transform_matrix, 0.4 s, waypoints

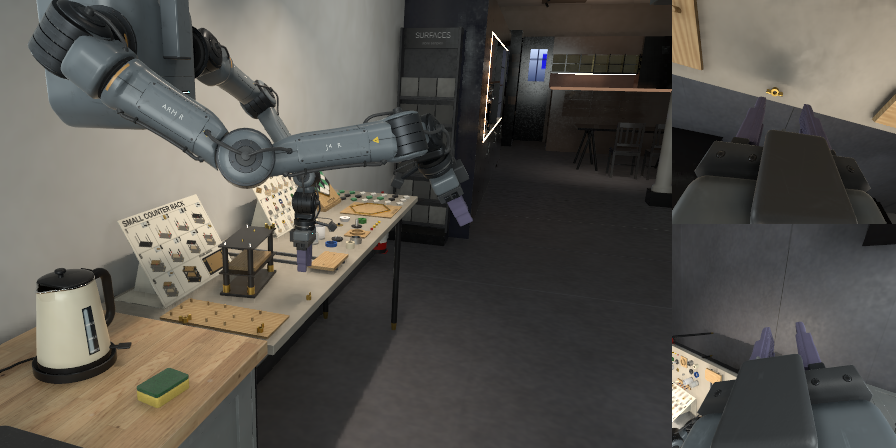R 707 45 415, 45 37 -81, 18 -93 -33, 33. L 258 507 102, 0 0 -100, 5 100 0, 50. Base. Camera 631 -1096 690, -16 95 -26, 98 17 2
right matrix: 0.871 0.185 0.455 0.707 0.001 -0.927 0.374 0.045 0.491 -0.326 -0.808 0.415; gripper: 0.033
left matrix: -0.999 0.054 -0.003 0.258 0.054 0.999 -0.001 0.507 0.003 -0.002 -1.000 0.102; gripper: 0.050
base: 0.000 0.000 0.000

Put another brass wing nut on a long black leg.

right matrix: 0.871 0.185 0.455 0.706 0.001 -0.927 0.375 0.045 0.491 -0.326 -0.808 0.415
left matrix: -0.996 0.094 -0.003 0.275 0.094 0.996 -0.001 0.489 0.003 -0.001 -1.000 0.041
